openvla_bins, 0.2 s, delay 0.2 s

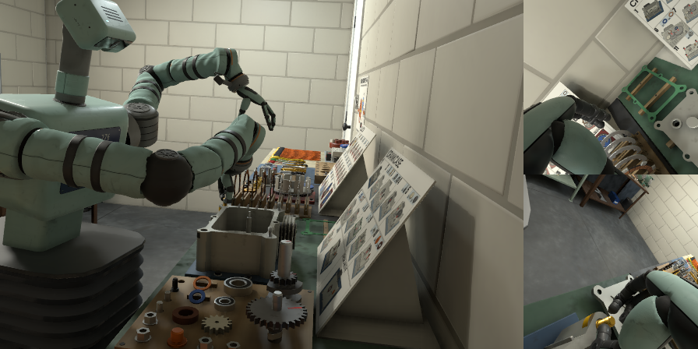R -89 69 1140, -6 98 17, -31 -18 93, 8, tips 15 25 90, 15 54 92, 5 36 62. L -22 -140 1349, -6 98 18, -99 -8 11, 81, tips 13 10 103, 18 -89 104, 3 -90 105. Camera 1241, 6 -98 -18

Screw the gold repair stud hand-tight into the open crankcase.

128 128 128 130 80 120 25 128 128 128 128 128 128 128 128 128 128 128 128 128 128 128 255 128 128 128 128 128 128 128 128 128
